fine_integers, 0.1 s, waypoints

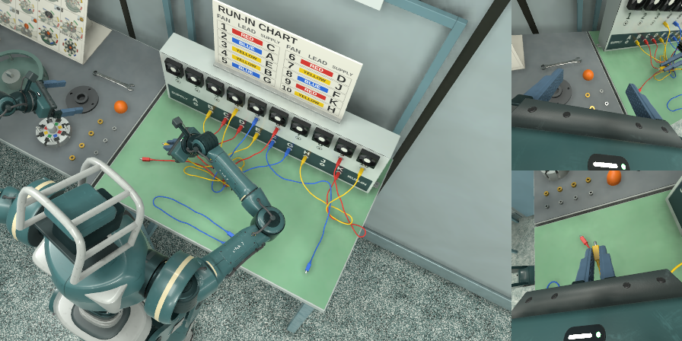R 460 85 111, 1 71 -71, 100 -1 0, 11. L 415 413 211, 75 -39 -53, -46 -89 0, 110. Base. Camera -130 -476 1593, 39 16 -90, 47 -88 4
45966,8527,11057,-17725,-17523,-7290,1070,41548,41253,21056,24943,-6016,13768,11000,0,0,0

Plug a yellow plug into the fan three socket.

49621,7105,12885,-21507,-14058,-8870,0,41569,41284,21043,24843,-5968,13879,11000,-12,28,0
